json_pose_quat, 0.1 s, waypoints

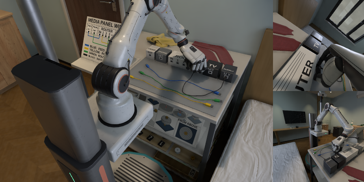R 660 -111 30, -1 -4 -100, -10 -99 4, 0, tips 24 51 154, 26 80 157, 9 64 90, -14 61 80, -31 60 73. Base. Camera -374 -469 797, 59 48 -65, 58 -81 -8
{"arm": {"position": [0.660, -0.111, 0.030], "rotation": [0.022, 0.999, -0.048, -0.005], "gripper": 0.000, "thumb": [0.024, 0.051, 0.154], "index": [0.026, 0.080, 0.157], "middle": [0.009, 0.064, 0.090], "ring": [-0.014, 0.061, 0.080], "little": [-0.031, 0.060, 0.073]}, "base": [0.000, 0.000, 0.000]}

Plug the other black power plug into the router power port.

{"arm": {"position": [0.660, -0.111, 0.029], "rotation": [0.022, 0.999, -0.041, -0.007], "thumb": [0.025, 0.059, 0.151], "index": [0.027, 0.072, 0.153], "middle": [0.009, 0.064, 0.091], "ring": [-0.015, 0.061, 0.079]}}
